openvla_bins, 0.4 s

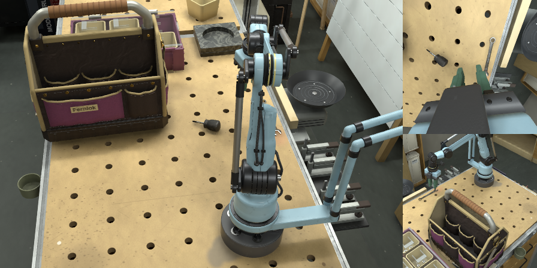R 143 -153 1456, -4 67 74, 90 -30 32, 30. Camera 1030, 1 -73 -68

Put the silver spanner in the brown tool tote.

175 150 175 113 163 157 81
